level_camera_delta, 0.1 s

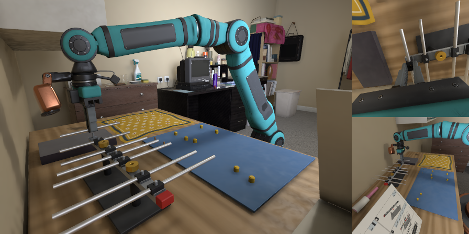R -257 171 527, 0 100 0, 66 0 -75, 15. Base. Camera 303, -1 27 96, 100 3 0

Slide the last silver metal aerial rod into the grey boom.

R500502501500500500485 B500500500
